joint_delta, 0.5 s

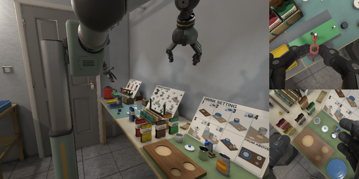R joints 110 103 -77 120 -83 29 162, 414 -423 1322, 45 45 -77, 71 -71 0, 79, tips 0 -49 145, 23 47 146, 0 47 147, -23 48 147. L joints 27 116 -64 101 -24 32 154, 380 613 1120, 43 -26 -87, -56 -83 -3, 8, tips 0 14 144, 23 -79 145, 0 -12 145, -23 -78 145. Torso joints 906. Base. Camera -33 -860 1296, 42 89 -19, 90 -43 -1

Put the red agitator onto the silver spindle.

R500500500499500500500501t500500500r500500500 L472480545513489461523492t500489496i500500500m500517493r500500500 B500500500
